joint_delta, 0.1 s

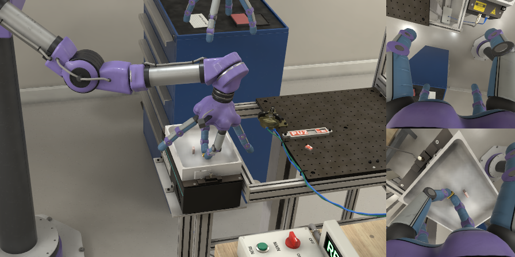R joints 48 12 52 59 -141 -57, 681 -399 30, -17 -4 -98, -23 97 0, 5, tips 0 -12 179, 140 0 162, 0 13 179, -137 0 165. L joints 76 -23 33 118 143 -147, 737 -31 270, 0 0 -100, -37 -93 0, 195, tips 0 110 179, 110 0 179, 0 -110 179, -110 0 179. Camera 494 -1884 1105, 8 83 -55, 100 -6 5

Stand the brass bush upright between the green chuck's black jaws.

R497497506493499465495t500501499i500500500m500497498r494500494
